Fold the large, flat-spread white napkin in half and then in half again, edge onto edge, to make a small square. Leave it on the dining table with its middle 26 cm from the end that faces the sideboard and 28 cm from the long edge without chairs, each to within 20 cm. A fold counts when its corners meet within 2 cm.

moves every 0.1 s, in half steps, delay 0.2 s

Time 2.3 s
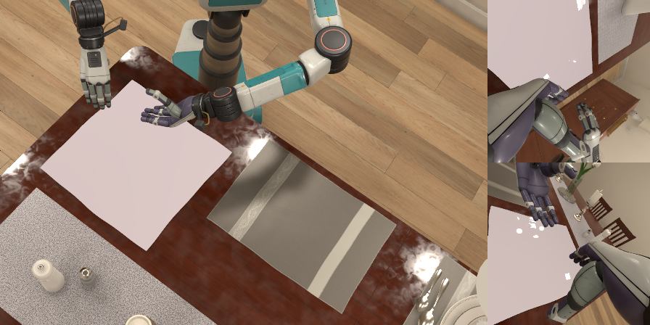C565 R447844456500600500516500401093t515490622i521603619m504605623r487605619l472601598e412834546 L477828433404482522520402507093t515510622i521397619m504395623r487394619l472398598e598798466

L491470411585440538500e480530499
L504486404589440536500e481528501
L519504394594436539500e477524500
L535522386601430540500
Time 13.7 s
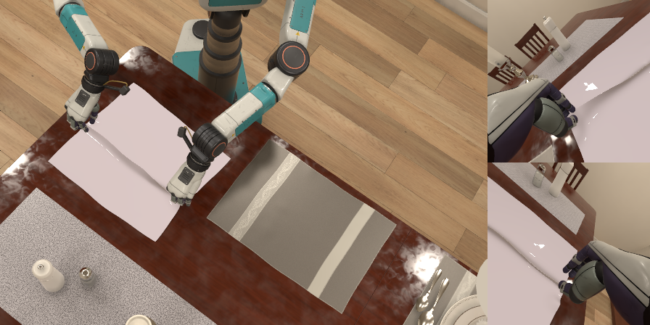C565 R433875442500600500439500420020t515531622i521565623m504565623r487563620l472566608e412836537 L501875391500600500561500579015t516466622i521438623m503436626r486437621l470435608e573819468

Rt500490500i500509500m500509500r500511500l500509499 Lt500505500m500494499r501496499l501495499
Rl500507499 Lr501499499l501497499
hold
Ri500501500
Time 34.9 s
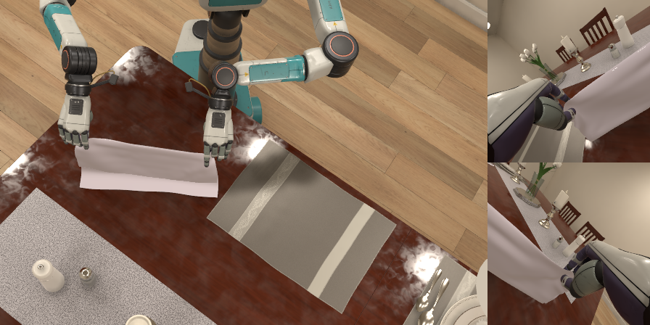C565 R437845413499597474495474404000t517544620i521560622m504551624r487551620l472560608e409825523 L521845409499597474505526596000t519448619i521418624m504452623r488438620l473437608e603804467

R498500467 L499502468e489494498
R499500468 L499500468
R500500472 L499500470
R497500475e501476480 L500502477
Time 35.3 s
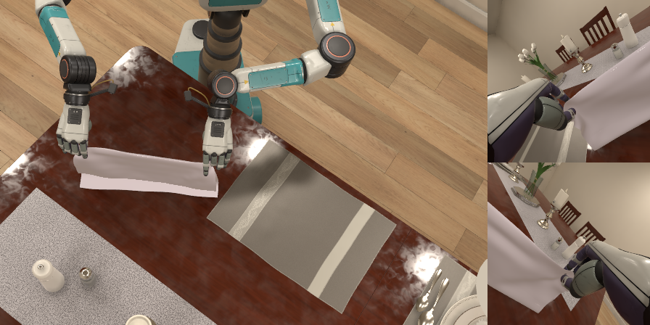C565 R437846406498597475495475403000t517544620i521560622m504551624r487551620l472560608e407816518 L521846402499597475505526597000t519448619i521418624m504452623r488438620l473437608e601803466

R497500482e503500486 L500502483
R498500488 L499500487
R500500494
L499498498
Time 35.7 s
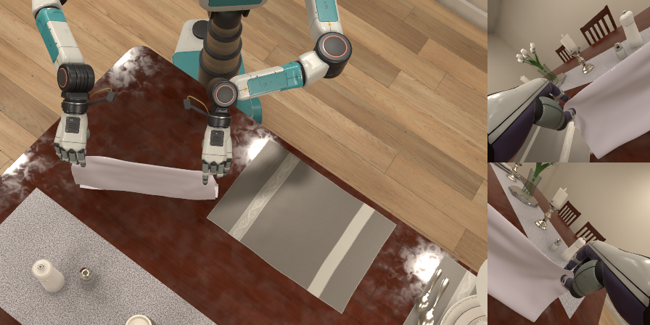C565 R437846401499597474495474403000t517544620i521560622m504551624r487551620l472560608e407810513 L520846396499597475505525597000t519448619i521418624m504452623r488438620l473437608e599804466

hold
hold
hold
hold
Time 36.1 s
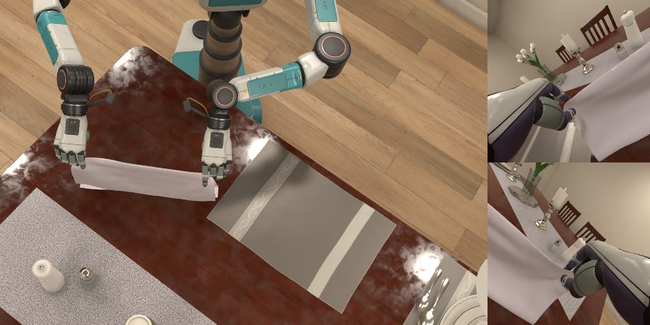C565 R437846400499597474495474403000t517544620i521560622m504551624r487551620l472560608e408812512 L520846395499597474505526597000t519448619i521418624m504452623r488438620l473437608e598804466

hold
R501508504 L501508504
R500520506 L502518506
R500526511498500501500 L502526510498500501500
R503528514496500500500e494486517 L500530517496500501500
R506532521494498500500e497522527 L501532525494500500500
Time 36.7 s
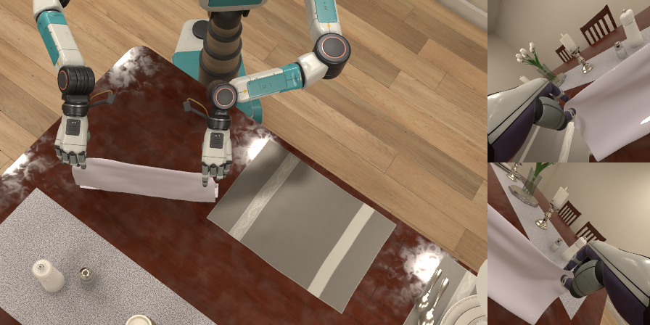C565 R437848400499597474495474404000t517544620i521560622m504551624r487551620l472560608e408812513 L520848396499597474505526596000t519448619i521418624m504452623r488438620l473437608e599805466

R503534531491500499500e502556538 L503532529491500499500
R499536537489500500500 L502536533489500500500
R501534536487500501500 L503534535487500501500e513522506
R502534538487500501500 L502534538487500501500e511522506
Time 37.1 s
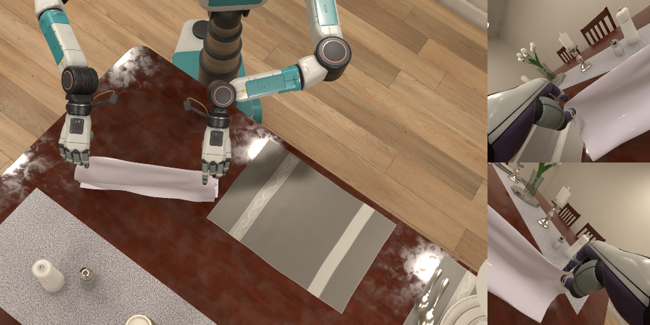C565 R437855405499595469495469405000t517544620i521560622m504551624r487551620l472560608e407817519 L520855401498595470505530595000t519448619i521418624m504452623r488438620l473437608e601810467

R502536538487500501500 L502536540487500501500e509528507
R502536538485500501500 L502536540485500501500e507532508
R502534540485500501500 L504534537485500501500e505532509
R502536540487500501500 L502534538485500501500e504532509
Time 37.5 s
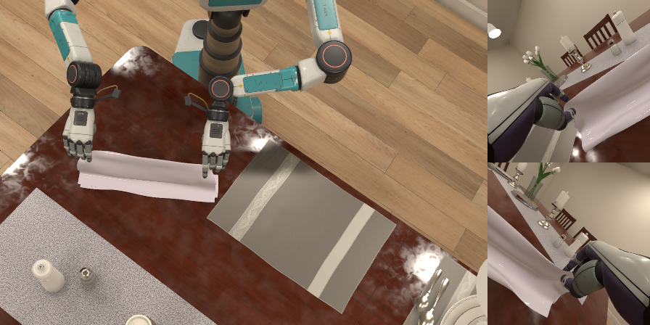C565 R437863413499592460496460408000t517544620i521560622m504551624r487551620l472560608e411833532 L521863409498592460505540592000t519448619i521418624m504452623r488438620l473437608e604816468

R502534538487500501500 L502536538487500501500e499532509
R502534540487500501500 L502536540487500501500e499532509
R502534540487500501500 L502532540489500500500e497530510
R503530535492500501500 L503528535491500499500e497526510
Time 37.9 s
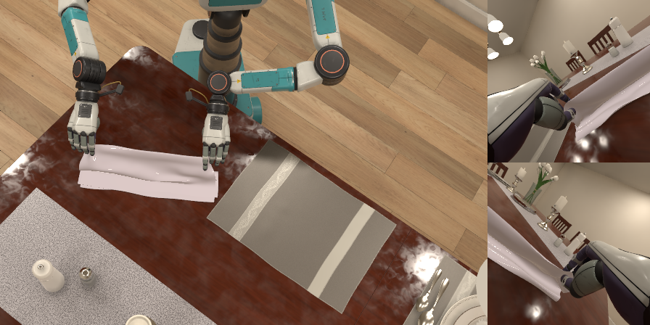C565 R438871421498587451496450413000t517544620i521560622m504551624r487551620l472560608e417845545 L521871417497587451505550587000t519448619i521418624m504452623r488438620l473437608e604823470

R503526529494500500500 L501526530494500500500e497524508
R502520523496500500500 L502520523496498500500e496518506
R502514516496500500500 L502514516496500500500e497512503
R499506509 L499506509
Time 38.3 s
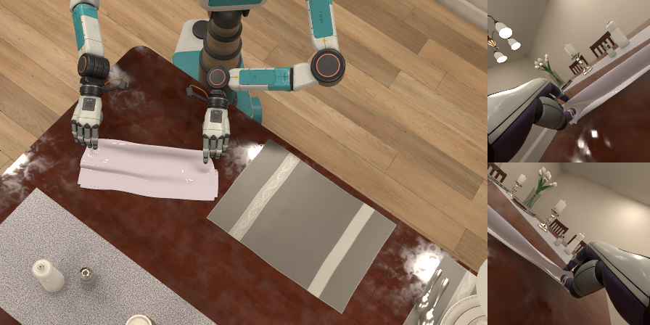C565 R438877429497583444496444417000t517544620i521560622m504551624r487551620l472560608e425851556 L522877424497583444505556583000t519448619i521418624m504452623r488438620l473437608e604829472

L500502504t497498499
R500500500
L500500500
hold
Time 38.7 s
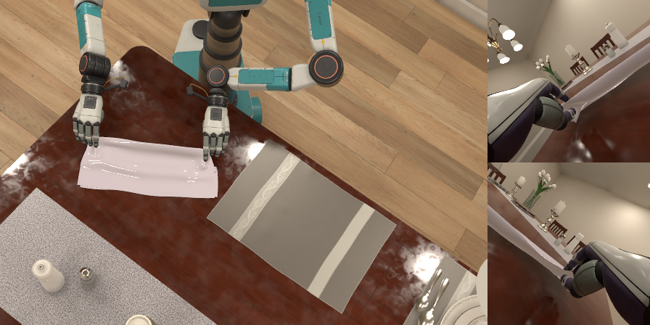C565 R438879431497582443496443418000t517544620i521560622m504551624r487551620l472560608e427853559 L522879426497582443505557582000t519448619i521418624m504452623r488438620l473437608e604830473

hold
R501484491504500500500 L499484492504500500500
R500468483509500501500 L500468483509500501500
R499456475513500499500 L501458474513500499500
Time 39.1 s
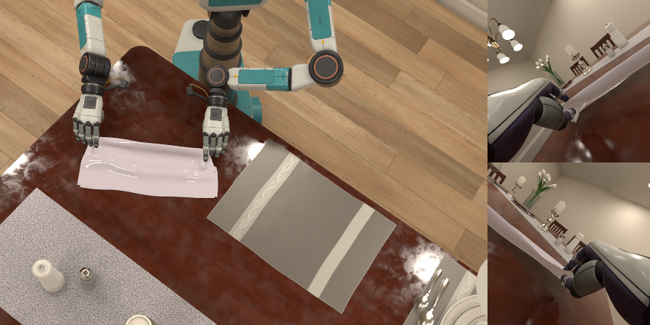C565 R438879431497582443496443418000t517544620i521560622m504551624r487551620l472560608e427853559 L522879426497582443505557582000t519448619i521418624m504452623r488438620l473437608e604831473

R499450468515500499500 L499452468515498499500e504458488
R498448462516500498500 L498448462516500498500e501452487
R498452460517500500500 L498450460517500500500e502456489
R497452458517500500500 L499452458517500500500
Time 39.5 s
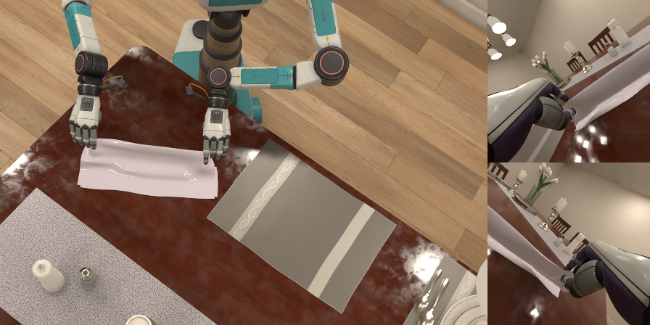C565 R438869424498587452496451413000t517544620i521560622m504551624r487551620l472560608e418845550 L521870420498587452504549587000t519448619i521418624m504452623r488438620l473437608e605824471

R498452456517500500500 L496452456517500500500
R498454456517500500500 L496452456515500501500
R498454456515500499500 L498454456515500499500
R500454455513500499500 L501454457513500499500
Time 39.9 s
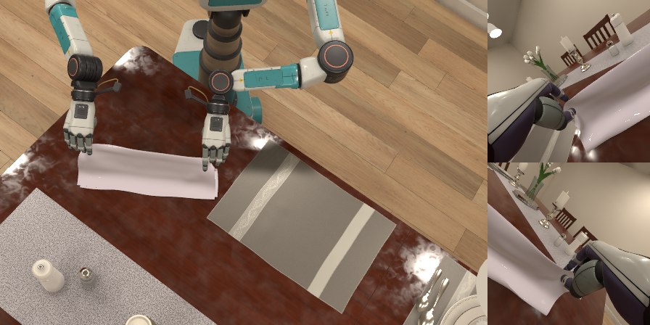C565 R437860415498593464496464407000t517544620i521560622m504551624r487551620l472560608e410830534 L521859411498593464505536593000t519448619i521418624m504452623r488438620l473437608e604815468

R499456458511500500500 L499454458511500500500e486464492
R498460462508500499500 L500462461508500499500e484468493
R498468467 L500470466e485478495
R497480471 L499480470502500499500
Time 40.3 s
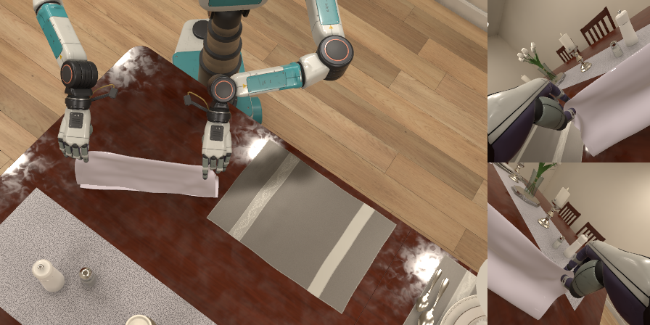C565 R437850406499596473495473404000t517544620i521560622m504551624r487551620l472560608e406810519 L520850401498596473505527596000t519448619i521418624m504452623r488438620l473437608e601808467

R499490475500500500500 L499488475
R499494481 L498494479
R499496487 L497496486498500501500
L499498496
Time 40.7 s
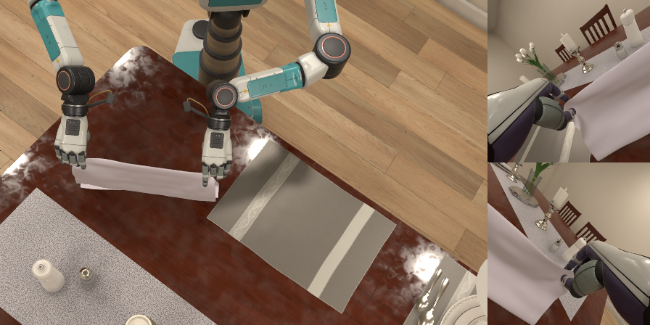C565 R437846399499597474495474403000t517544620i521560622m504551624r487551620l472560608e407792511 L520846395499597475505525597000t519448619i521418624m504452623r488438620l473437608e598804466

R500498500
L501498504
hold
hold
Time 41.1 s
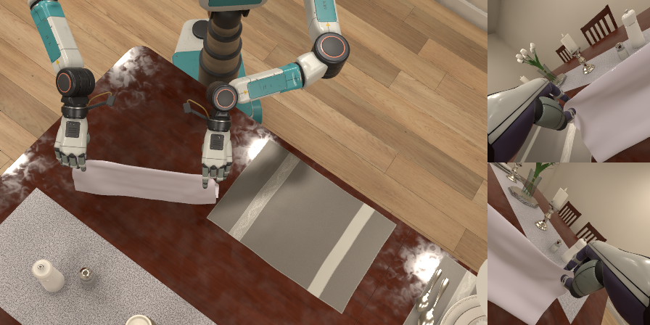C565 R437846398499597474496474404000t517544620i521560622m504551624r487551620l472560608e409789509 L520846394499597474505526596000t519448619i521418624m504452623r488438620l473437608e598804466

hold
R499498503 L497498499
hold
R499498503
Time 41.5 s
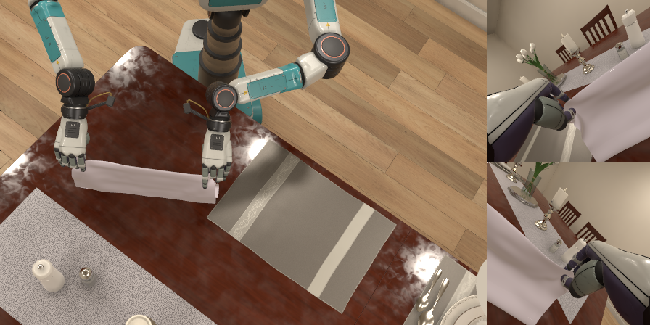C565 R437846398499597474495474404000t517544620i521560622m504551624r487551620l472560608e409789509 L520846394499597474505526596000t519448619i521418624m504452623r488438620l473437608e598804466

R501498502
L503498501
hold
R500498500
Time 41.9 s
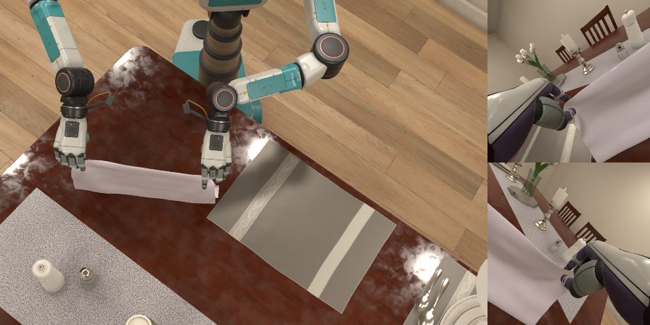C565 R437846398499597474495474404000t517544620i521560622m504551624r487551620l472560608e408789509 L520846394499597474505526596000t519448619i521418624m504452623r488438620l473437608e597804466

hold
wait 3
R500506506 L500506506
R501514513 L501516513
R501522519498500501500 L501522519498500501500
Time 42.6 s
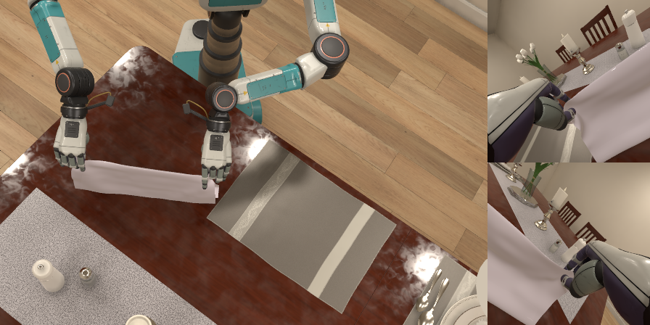C565 R436846398499597474495474404000t517544620i521560622m504551624r487551620l472560608e408789509 L520846394499597474505526596000t519448619i521418624m504452623r488438620l473437608e597804466

R501524525 L501524525496500501500
R503528529496500500500 L503526529496500500500
R506530532494500500500e495594543 L504528533496500500500
R505526535494500500500e501592547 L503528535494500500500
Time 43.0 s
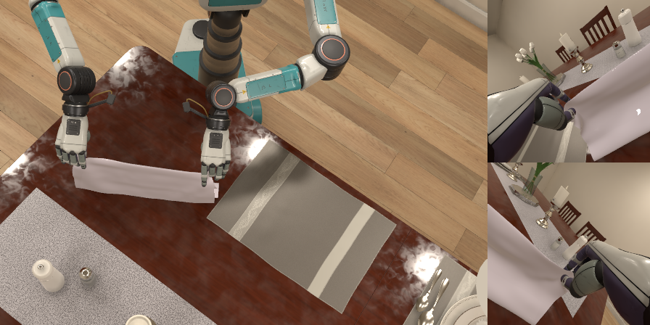C565 R436850402498596473495473404000t517544620i521560622m504551624r487551620l472560608e406797514 L520851398498596473505527596000t519448619i521418624m504452623r488438620l473437608e599808466

R504524537492500501500e506584549 L502524538492500501500
R502526538489500500500 L502526540490500502500
R500526539489500500500 L502526538489500500500e510516505
R500528539489500500500 L502526538489500500500e506516504
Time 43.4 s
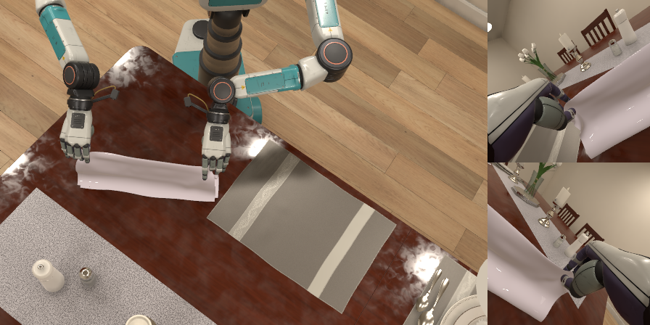C565 R437857409498595468495468405000t517544620i521560622m504551624r487551620l472560608e406817524 L521857405498595468505532595000t519448619i521418624m504452623r488438620l473437608e602812468

R501528536489500500500 L501528536489500500500e504522505
R501528536490500502500 L501530536489500500500e505526507
R501530536488500502500 L502530533487500501500e503526507
R503532535487500501500 L502532533488500502500
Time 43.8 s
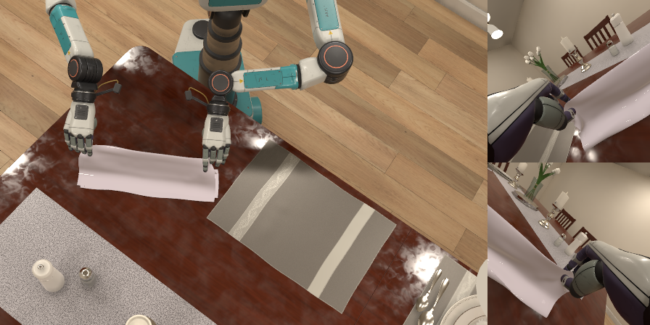C565 R437863417498592460495460408000t517544620i521560622m504551624r487551620l472560608e410832536 L521863413498592460505540591000t519448619i521418624m504452623r488438620l473437608e604816469

R504534533487500499500 L501534532487500501500
R503534529487500501500 L501534532487500501500
R502534527487500501500 L501534530487500501500
R501532525489500500500 L502532523489498500500e494524507
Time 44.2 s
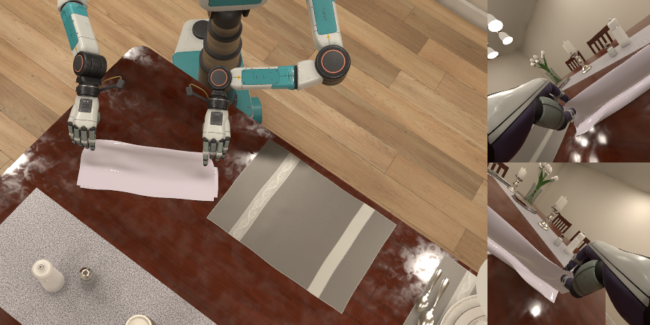C565 R438870425498587451496451413000t517544620i521560622m504551624r487551620l472560608e417843548 L521870420497587451505549587000t519448619i521418624m504452623r488438620l473437608e605823471

R501528519492500501500 L501528519492500501500e493518505
R501522513494500500500 L501520513494500500500e495514504
R501514508496500500500 L501516508
R500506504
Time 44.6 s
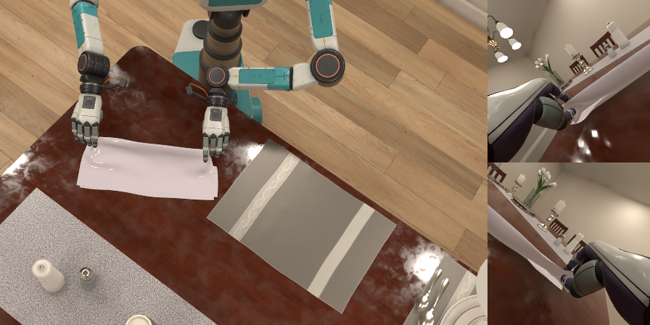C565 R438877430497583444496444417000t517544620i521560622m504551624r487551620l472560608e424850557 L521877425497583444504556583000t519448619i521418624m504452623r488438620l473437608e604829472

R500502500
L500500500
R499500503
L500498500
